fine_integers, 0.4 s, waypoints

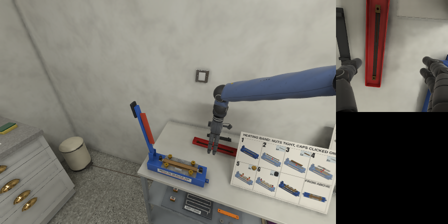R 857 -169 98, -1 0 -100, -98 19 1, 142, tips 0 -83 177, 15 82 178, -15 81 178. Camera 146 10 762, 83 14 -54, 16 -99 0
85663,-16880,9826,19996,-24123,-72,14196,0,-8288,17667,1517,8167,17827,-1517,8149,17817

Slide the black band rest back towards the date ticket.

91470,-21200,5974,20114,-24063,76,14178,0,-8280,17671,1517,8173,17785,-1517,8160,17758
